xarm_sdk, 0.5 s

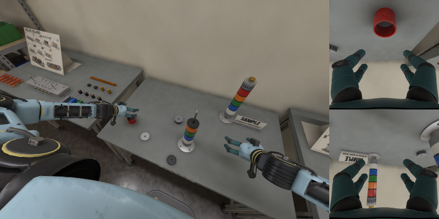R 473 -175 181, 66 23 -72, -34 94 0, 80, tips 18 -48 132, 19 48 131, -19 48 131, -19 -48 131. L 478 430 111, 69 -7 -72, 9 100 0, 80, tips 18 48 131, 19 -48 131, -19 -48 131, -19 48 131. Base. Camera 122 32 715, 57 26 -78, 41 -91 0
right.set_servo_cartesian([473.0, -175.5, 180.5, -179.9, 44.1, -160.2])
right.set_gripper_position(610)
right.move_thumb(18.1, -48.2, 131.5)
right.move_index(18.6, 48.1, 130.8)
right.move_middle(-18.6, 47.8, 131.4)
right.move_ring(-18.6, -47.7, 131.3)
left.set_servo_cartesian([478.1, 429.5, 110.8, -179.9, 44.1, 174.7])
left.set_gripper_position(609)
left.move_thumb(18.1, 48.3, 131.3)
left.move_index(18.6, -47.9, 131.5)
left.move_middle(-18.6, -47.9, 131.1)
left.move_ring(-18.6, 47.8, 131.4)
base.move(0.0, 0.0, 0.0)

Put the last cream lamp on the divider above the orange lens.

right.set_servo_cartesian([507.2, -258.6, 137.3, -180.1, 44.0, -170.9])
right.set_gripper_position(608)
right.move_thumb(18.1, -48.0, 131.5)
right.move_index(18.6, 48.4, 130.5)
right.move_middle(-18.6, 48.1, 131.4)
right.move_ring(-18.6, -47.5, 131.3)
left.set_servo_cartesian([478.1, 429.6, 110.7, -179.9, 44.1, 174.7])
left.set_gripper_position(614)
left.move_thumb(18.1, 48.5, 131.3)
left.move_index(18.6, -48.3, 131.4)
left.move_middle(-18.6, -47.3, 131.5)
left.move_ring(-18.6, 48.0, 131.7)
base.move(-0.1, -0.1, 0.0)
